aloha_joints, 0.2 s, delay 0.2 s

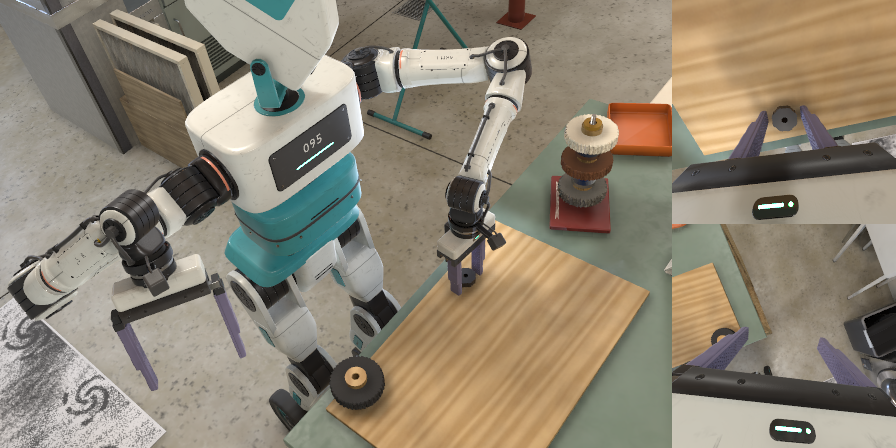R joints 144 81 -99 112 98 -116 54, 367 -443 340, 31 -14 -94, -42 -91 0, 128. L joints 100 33 -113 108 93 -71 72, 421 130 25, 0 0 -100, 0 -100 0, 60. Torso joints 381. Camera 982 -548 1166, -57 39 -72, 68 72 -15
[1.739, 0.574, -1.977, 1.876, 1.620, -1.231, 1.265, 0.47, 2.507, 1.410, -1.737, 1.956, 1.707, -2.019, 0.946, 1.00, 0.381]

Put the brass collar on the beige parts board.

[1.743, 0.575, -1.975, 1.879, 1.622, -1.234, 1.265, 0.47, 2.507, 1.411, -1.737, 1.957, 1.707, -2.019, 0.946, 1.00, 0.381]
